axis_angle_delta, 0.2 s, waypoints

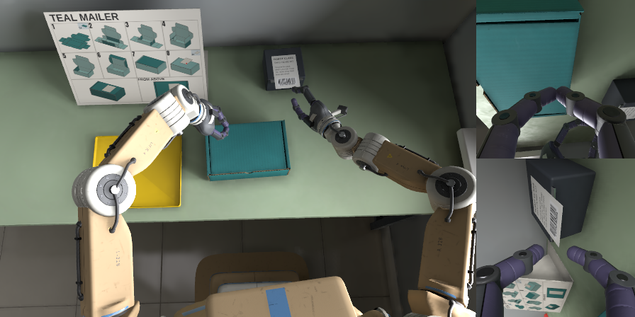R 655 -129 927, 79 42 -44, -47 -3 -88, 24, tips 0 -20 146, 0 20 147. L 554 81 956, 11 -44 -89, 99 8 8, 0, tips 0 8 146, 0 -5 147. Base. Camera 158 55 1930, 30 -1 -96, -4 -100 0

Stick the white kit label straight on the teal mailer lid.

right position: 2.0 0.7 -2.1; rotation: 0.22 -0.67 -0.71 0.1; gripper: 2.2; thumb: 0.0 0.0 0.0; index: 0.0 -0.1 0.0
left position: 0.0 0.0 0.0; thumb: 0.0 -0.3 -0.2; index: 0.0 0.4 -0.2
base: 0.0 0.0 0.0
